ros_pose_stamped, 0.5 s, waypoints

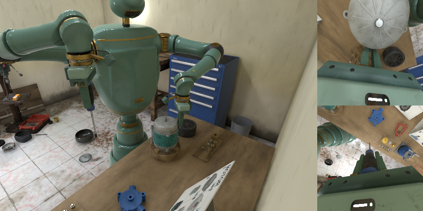R 425 -332 413, 0 0 -100, 87 -49 0, 29. L 412 76 178, 2 -3 -100, -88 47 -3, 10. Base. Camera 971 -456 676, -72 52 -47, 58 82 1
right_pose: {position: {x: 0.4246, y: -0.3324, z: 0.4130}, orientation: {x: -0.864, y: -0.503, z: -0.002, w: 0.001}}
right_gripper: {position: 0.0290}
left_pose: {position: {x: 0.4119, y: 0.0759, z: 0.1776}, orientation: {x: -0.513, y: 0.858, z: -0.015, w: 0.001}}
left_gripper: {position: 0.0096}
base: {forward: 0.0000, left: 0.0000, turn_left: 0.000}

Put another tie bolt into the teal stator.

right_pose: {position: {x: 0.4242, y: -0.3324, z: 0.4136}, orientation: {x: -0.862, y: -0.507, z: 0.002, w: 0.001}}
right_gripper: {position: 0.0189}
left_pose: {position: {x: 0.4126, y: 0.0759, z: 0.1804}, orientation: {x: -0.513, y: 0.858, z: -0.011, w: 0.003}}
left_gripper: {position: 0.0000}
base: {forward: 0.0002, left: 0.0003, turn_left: -0.001}
